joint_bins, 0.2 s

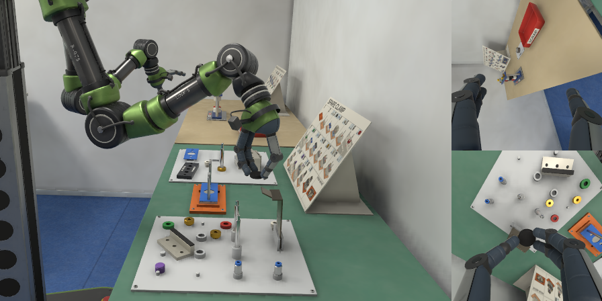R joints 30 15 110 -19 -88 -155, 496 -497 989, 0 0 -100, -50 86 0, 21, tips 0 -20 145, 12 18 146, -12 17 146. L joints 35 -4 130 0 -106 0, 468 490 1026, 71 50 -50, -41 -28 -87, 126, tips 0 75 145, 12 -74 147, -12 -74 147. Torso joints 662. Base. Camera 188 -1301 1282, 27 92 -28, 96 -27 4

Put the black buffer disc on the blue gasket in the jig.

109 115 142 117 121 143 12 128 128 128 128 128 128 128 128 128 128 128 128 128 128 128 255 128 128 128 128 128 128 128 128 128 128 128 128 128
